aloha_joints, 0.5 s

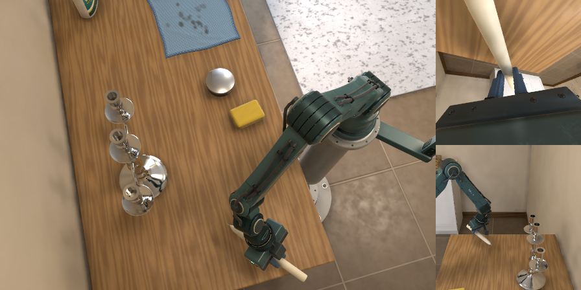R joints 19 43 111 -34 28 92, 429 3 57, 5 50 -87, -100 10 0, 19. Camera 585 -91 1114, -31 -18 -93, -49 87 0
[0.327, 0.755, 1.941, -0.588, 0.493, 1.614, 0.17]

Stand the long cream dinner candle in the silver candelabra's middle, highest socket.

[0.330, 0.706, 1.940, -0.606, 0.538, 1.644, 0.00]
